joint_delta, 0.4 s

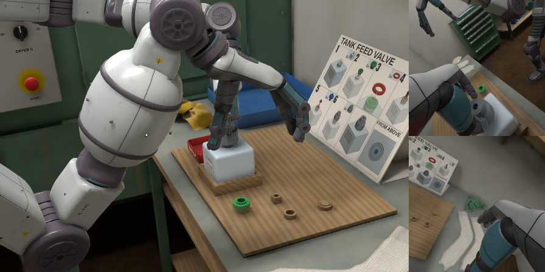R joints 38 -23 -10 128 -27 -111 -7, 601 -33 324, 1 0 -100, 100 0 1, 119, tips 21 -13 152, 30 130 154, 6 130 155. L joints 73 64 -66 90 113 -73 -78, 629 362 174, -1 -1 -100, 8 100 -1, 31, tips 21 -23 153, 22 -93 155, 9 -55 93. Torso joints 520. Base. Camera 388 -864 732, 13 89 -43, 98 -18 -7

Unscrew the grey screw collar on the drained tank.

L501500500500499499501491t500494500i501506500m500500500 B500500500
